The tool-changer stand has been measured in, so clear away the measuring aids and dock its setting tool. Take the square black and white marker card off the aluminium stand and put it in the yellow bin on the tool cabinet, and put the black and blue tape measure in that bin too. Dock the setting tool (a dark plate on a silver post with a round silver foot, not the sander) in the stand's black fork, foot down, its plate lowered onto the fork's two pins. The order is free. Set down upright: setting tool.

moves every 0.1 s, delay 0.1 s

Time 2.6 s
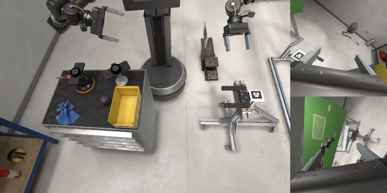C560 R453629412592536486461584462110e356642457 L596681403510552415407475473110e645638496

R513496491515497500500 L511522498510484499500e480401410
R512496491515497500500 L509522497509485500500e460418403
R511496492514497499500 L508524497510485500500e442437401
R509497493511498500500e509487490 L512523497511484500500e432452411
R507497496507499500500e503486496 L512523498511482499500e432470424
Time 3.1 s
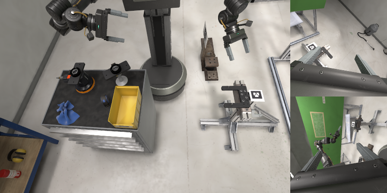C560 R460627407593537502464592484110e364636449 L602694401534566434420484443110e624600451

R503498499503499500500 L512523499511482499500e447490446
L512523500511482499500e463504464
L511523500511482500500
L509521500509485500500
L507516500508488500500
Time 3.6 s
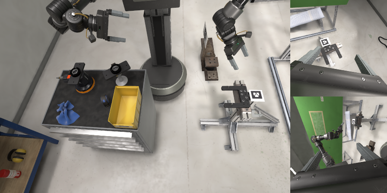C560 R460626407593537503464592485110e364634448 L607705401551575458440497420110e605600433

R499500500 L505510500505492500500
L502504500502496500500
hold
hold
hold
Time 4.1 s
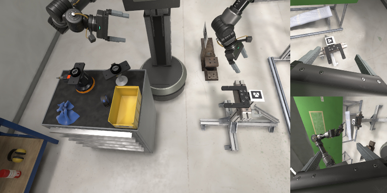C560 R460626407593537503464592484110e364634448 L608707401553576464444500417110e602602431

R500501500 L500501500
R500505500e500506500 L500505500e500506500
R500511500e500512500 L500511501e500512500
R500518500e500518500 L500517501e500518500
R500522500e499521501 L500522500e500522499
R500527500e499525501 L500527500e499526498
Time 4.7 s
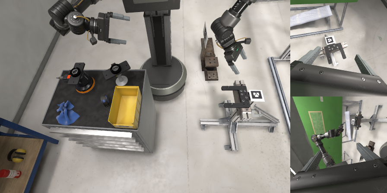C560 R460633407593537503464592484110e364641448 L608714401553576464444500417110e602608430

R500526500e499526501 L500527500e499526498
R500524500e500524500 L500524500e500524499
R500520500e500521500 L500520500e500521500
R500521501e500521500 L500520500e500521500
R500519501e499520500 L500519500e500520500
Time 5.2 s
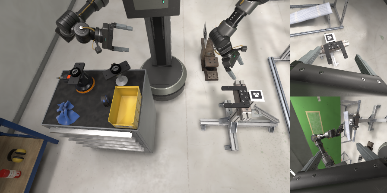C560 R460645407593537503464592484110e364653449 L608726401553576464444500417110e602621430

R500521500e499521500 L500521500e500521500
R500522500e500522500 L500522500e500522500
R500521500e500522500 L500521500e500521500
R500520500e500522500 L500520500e500521500
R500522500e500523500 L500522501e500523500
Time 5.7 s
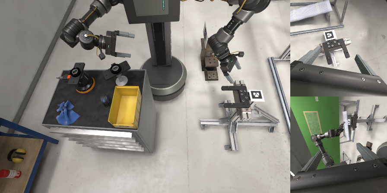C560 R460656407593537503464592484110e364664449 L608737401553576464444500417110e602632430

R500524500e500524501 L500523500e500524500
R500524500e499524501 L500524500e500524500
R500523500e499524500 L500523500e500523500
R500522501e500523500 L500522500e500523500
R500522501e500523500 L500522500e500522500
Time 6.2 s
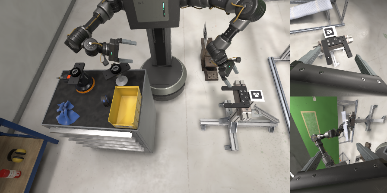C560 R460669407593537503464592485110e364676449 L608750401553576464444500417110e602644430

R500519500e500521500 L500519500e501520501
R500514500e501517499 L500514501e501516502
R500507500 L500508501e501509502
Le499502500
L500500500
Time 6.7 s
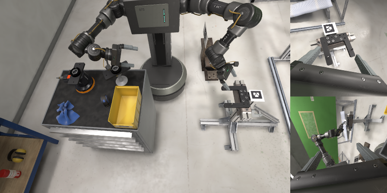C560 R460675407593537503464592485110e364683448 L608756401553576464444500417110e602650431

hold
hold
R500501500
hold
L501499500
L505498499
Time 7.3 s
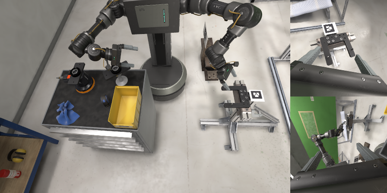C560 R460675407593537503464592485110e364683448 L608756401553576464444500417110e602650431

L510496499499501501500e510494509
L514494499498502501500e515491514
L517493499498502502500e516488517
L520492499497502502500e519486521
L523489498496503502500e522485526
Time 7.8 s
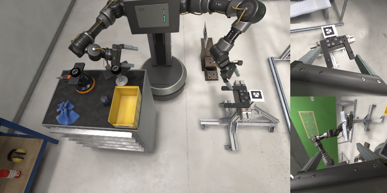C560 R460675407593537503464592485110e364683448 L615753400550577460442496419110e610645438

L525489500495503502500e525486531
L526488500493504503500e527488536
L527488501492504502500e529491539
L527488502491504502500e529495542
L526489503490503501500e529500544
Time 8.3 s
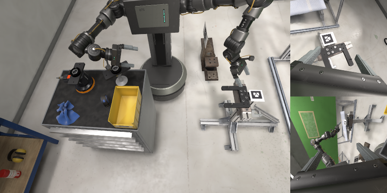C560 R460675407593537503464592484110e364683448 L629747399544573448437484424110e624640456

L523490504488503501500e529506546
L521492505488503500500e528512546
L519494505487502499500e527520545
L515496505487501499500e524525542
L511499505488500498500e521530538
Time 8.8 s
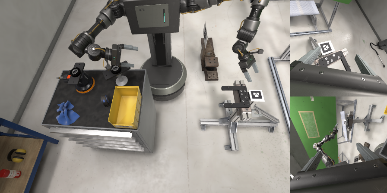C560 R460675407593537503464592484110e364683448 L639743402541560432434468432110e638646479

L507501505488500498500e518536534
L504503504489499497500e515539528
L500505503490498497500e511542520
L496507501492497497500e508545515
L493507500494497497500e506542509
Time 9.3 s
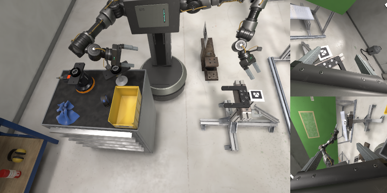C560 R460675407593537503464592485110e364683448 L641745404545546423435459437110e645666492

L490508499495498498500e502540504
L488509499496498498500
L486508496497498498500
L486509497499498498500
L486507496499499498500e495528489
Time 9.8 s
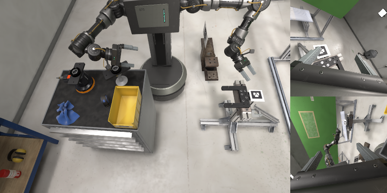C560 R460675407593537503464592485110e364683448 L635749403549540423436457437110e645685491

L486506496e494523486
L487504495500500499500e494519486
L489505497501500499500e495515490
L492503497e496512491
L494501497500500499500
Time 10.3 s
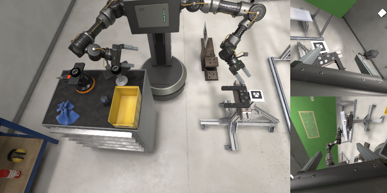C560 R460675407593537503464592485110e364683448 L629752401550539423435458436110e642693485

L496501498
hold
hold
hold
L504505498503498501500
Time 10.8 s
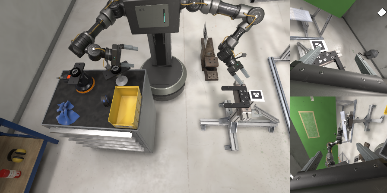C560 R460675407593537503464592485110e364683448 L627752400550539423435459436110e641695484

L509510495506495503500
L510511494507494503500
L509509497506494503500
L509509498506495503500
L509509499506495503500
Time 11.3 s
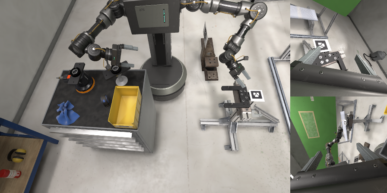C560 R460675407593537503464592485110e364683448 L632756398555547431442463428110e643688485

L511510500506495503500
L513512499507493503500
L515514497509492503500
L516514496510491504500
L518517495511490505500
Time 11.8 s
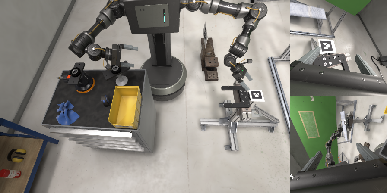C560 R460675407593537503464592485110e364683448 L638762396560558444452469418110e640693478

L521521494513488506500e485517471
L522523493514486506500
L522522492514486506500
L520521493514487506500
L519520494513488506500
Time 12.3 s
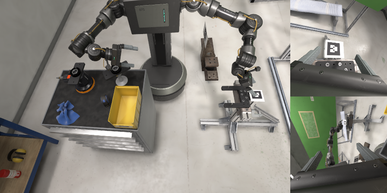C560 R460675407593537503464592485110e364683448 L649772392562573473475486404110e631701463

L516517494511489505500
L513513495509492503500
L507507497505495502500
hold
L500500500500500500500
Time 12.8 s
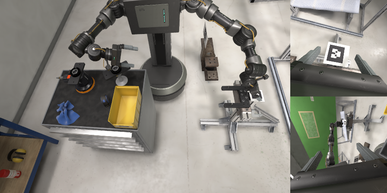C560 R460675407593537503464592485110e364683448 L655779390559580494490500400110e623704452

hold
L501501500
L502506500
L505512500
L505517499
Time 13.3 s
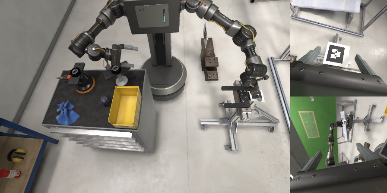C560 R460675407593537503464592485110e364683448 L656781390560580494490500401110e623705452

L505519499
L504518499
L503516500
L502513501
L500510500
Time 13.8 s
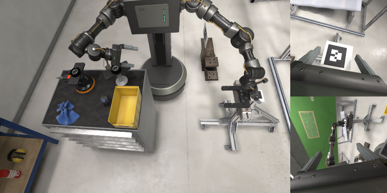C560 R460675407593537503464592485110e364683448 L658790390560580494490500401110e621709452

L500505500
L499502500
hold
L500500500500500500460
L500500500500500500460
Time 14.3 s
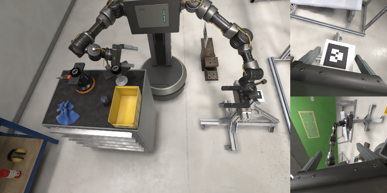C560 R460675407593537503464592485110e364683448 L658792390560580494490500401110e620710452

L500500500500500500460
L500499500500500500460
L500499500500500500460
L500499500500500500490
L499500500500500500490
L499500500500500500490
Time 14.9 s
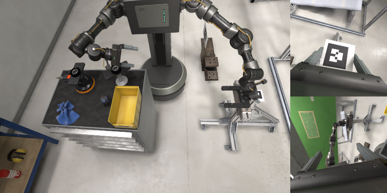C560 R460675407593537503464592485110e364683448 L658791390560580494490500401091e620710452

L500500500
hold
hold
hold
hold
L500489500
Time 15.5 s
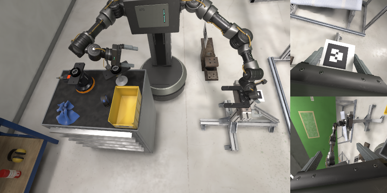C560 R460675407593537503464592485110e364683448 L658792390560580494490500401091e620710452

L500478500
L500467500
L498462500500501500500
L492461499500503500500
L486463498499506499500
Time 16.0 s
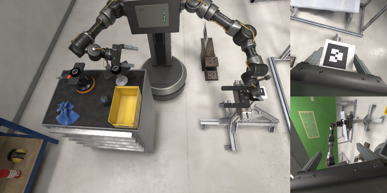C560 R460675407593537503464592485110e364683448 L657776389560580492487499401091e625703454

L476468495498510499500
L467472493498514499500e509484505
L459475491497517500500e508477502
L455478492497518500500e508474501
L453479493497519500500e505478500
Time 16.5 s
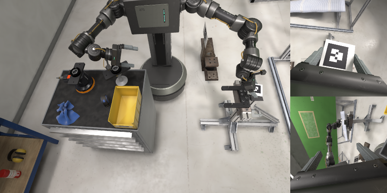C560 R460675407593537503464592485110e364683448 L639761386556578473463494407091e629693456

L453479492497519500500e503480498
L453478492496519500500e501480497
L453479492496519500500e501478496
L452479492496520500500e498477495
L451478492496520499500e497476492
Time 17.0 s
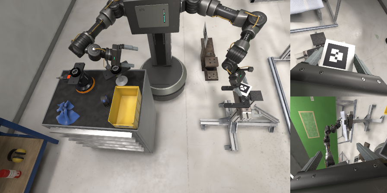C560 R460675407593537503464592485110e364683448 L613749382542574448431489428091e630682454

L451478492496519499500e495477490
L452478492497519500500e496480491
L452479492497519500500e495486492
L452478493496519500500
L452478493496520500500
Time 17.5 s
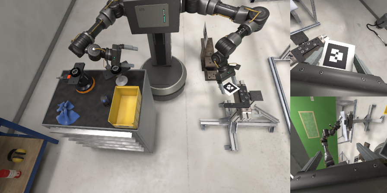C560 R460675407593537503464592484110e364683448 L587737379522570432411485457091e627674449

L452478494496520499500
L451477495496519499500
L451478497496519500500
L452478501496519500500e495493494
L453478505496519500500e495491494
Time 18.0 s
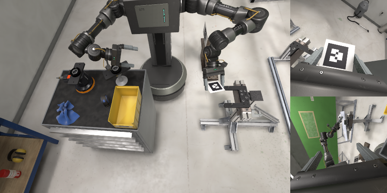C560 R460675407593537503464592485110e364683448 L565727378500565424402485487091e624671446

L452477509496520500500
L453478511496520500500
L453478513496519500500
L453478514496519500500
L453478514496519499500
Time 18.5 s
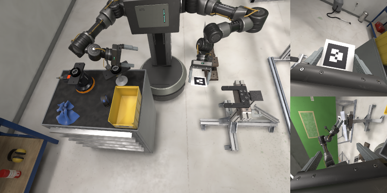C560 R460675407593537503464592485110e364683448 L541716384474560424403486522091e620668442

L453478514496519499500
L453477514496519500500
L453478514496520500500
L453478515496520500500
L454478515496519499500
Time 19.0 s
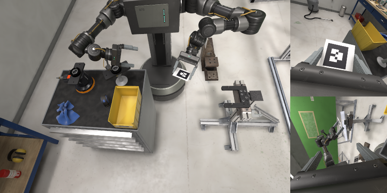C560 R460675407593537503464592485110e364683448 L516704392450555433417490555091e613665436

L454478515496519499500
R499500500500500500460 L453478515497520500500
R500500500500500500460 L454478516497520500500
R500500500500500500460 L455478516496519500500e478492486
R501499501500500500460 L456478516496518500500e476490486
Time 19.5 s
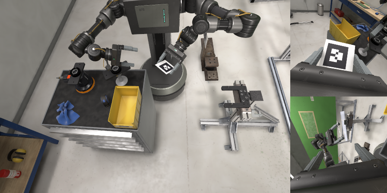C560 R460675407593537503464592485084e364683448 L493693400430552451440495580091e602661428

R500499501500501500460 L458479514496517500500e477492487
R500500501500501500460 L464483513497515500500
R500500500500500500500 L473488510498512500500
L486492506499507500500
L495497502
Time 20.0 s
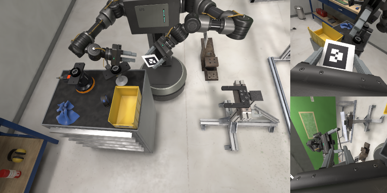C560 R460675407593537503464592485030e364683448 L476685406421550466461500592091e593659423

hold
hold
R505502500
R511505501
R517507501499499500500
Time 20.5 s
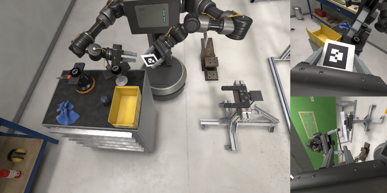C560 R462676407593537503464592485030e365684448 L476685406420550466461500592091e593659423

R519508501
R519508501499500501500
R519508501
R517507501499500500500
R514506501
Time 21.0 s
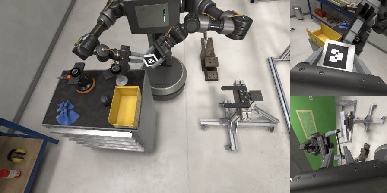C560 R472680407593538503463591483030e371687444 L476685406420550466461500592091e593659423

R508503500
hold
hold
R500500501500500500470
hold
hold
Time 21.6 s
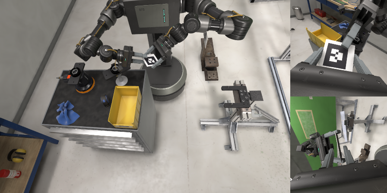C560 R474681407593538503463591483025e372687443 L476685406420550466461500592091e593659423

hold
hold
hold
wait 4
R500498500
hold
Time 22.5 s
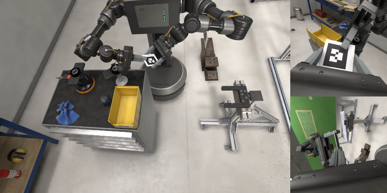C560 R474681407593538503463591483001e372687443 L477685406420549466461500592091e593659423

hold
hold
L500500500500500500500
hold
hold
hold
L500500500500500500500
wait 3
L500500500500500500519
hold
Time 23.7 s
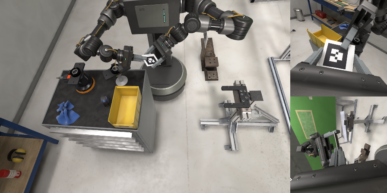C560 R474681407593538502463591483001e372687443 L477685406420549465460501592091e593659423

hold
hold
L502498502501500500500
L511494506501501499500
R499500500500500501500 L521488510501501499500
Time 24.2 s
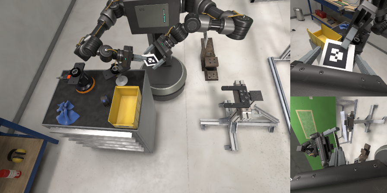C560 R474681407593538503463591483001e372687443 L478684407420550466461500592110e595658424

R494502497498500505500 L529482513
R489504492497501510500 L533479515
R483505487495502514500e496466499 L531480514
R478506485494503516500e492458503 L524484511
R474507483494503518500e493452505 L513491506
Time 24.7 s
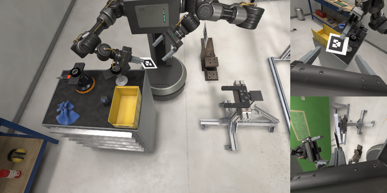C560 R468683403584554498447582478001e370675443 L493675413420550466461500592110e609653434

R473508482494503519500e496450506 L504497503
R473508481494503519500e500450507
R474506481493503519500e503450508
R474507482493503520500e508454507
R473506482493503520500e512459506
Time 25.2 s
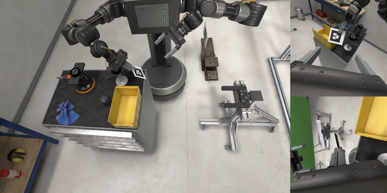C560 R454687393561578487422557474001e371650447 L494674414420550466461500592110e610653435

R473506482494503519500e514462506
R474506482494503519500e517466504
R473506482493503519500e518468504
R473505482493503519500e519472503
R474505483494503519500e521475502
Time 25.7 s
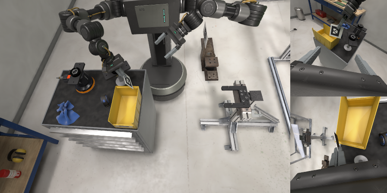C560 R438691383527593474406521475001e379633449 L494674414420550466461500592110e610653435

R476504484494503517500e521479501
R480503486495503515500e518485501
R484502489496502512500e514491499
R491501494e508496499
hold
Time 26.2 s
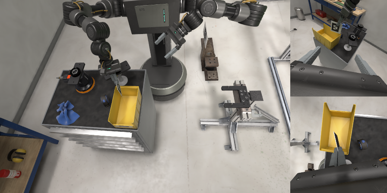C560 R429692378508595468403500477001e387626449 L494674414420550466461500592110e610653435

hold
hold
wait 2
R501501500
hold
R500501501
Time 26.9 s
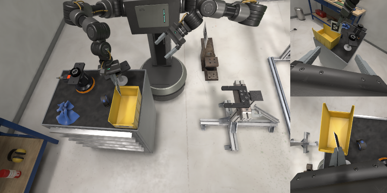C560 R430692378508595468403500477001e387626449 L494674414420550466461500592110e610653435

hold
hold
R500500499
R501504497499496500500
R503510494499492501500
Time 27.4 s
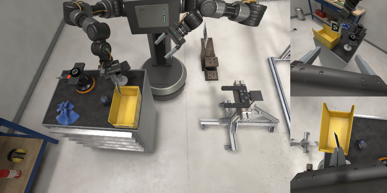C560 R430693377508594468403500475001e387626449 L494674414420550466461500592110e610653435

R503518492500490501500
R504525490500490500500
R504533490500492500500
R503539492500495500500
R502542494500497500500
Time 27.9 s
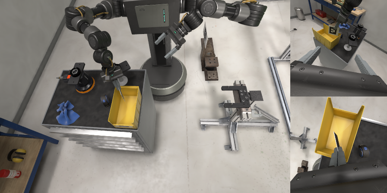C560 R431705373512594470408499462001e387635444 L494674414420550466461500592110e610653435

R502543495
R502537496
R502530497
R501520498
R501513499499500500523
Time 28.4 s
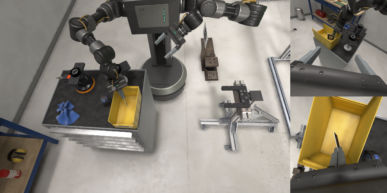C560 R432724371513595470408500460001e387646439 L494674414420550466461500592110e610653435

R500506500
R500502500
hold
hold
R500500500
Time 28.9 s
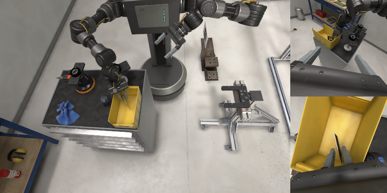C560 R432726371513594469408499460023e387647439 L494674414420550466461500592110e610653435

hold
hold
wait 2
R499499500
hold
hold
